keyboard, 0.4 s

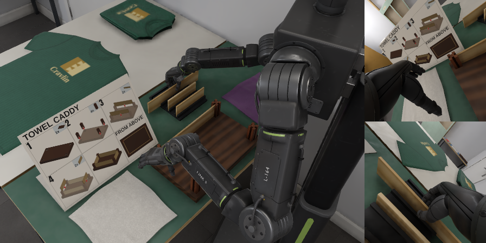R -30 1046 1146, 4 100 -4, -80 6 60, 18, tips 12 24 104, 18 54 105, 3 56 105, -10 54 102, -23 56 92. L -70 955 670, 0 100 0, 89 0 -46, 81, tips 13 11 103, 17 -88 105, 4 -90 105, -11 -90 102, -23 -88 86. Base. Camera 1106, 0 74 67, 100 0 0

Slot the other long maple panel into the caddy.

R> f4 x5 thumb -1 0 0 index -1 -1 0 middle 0 -1 1 ring 0 -3 0 little 0 -3 0
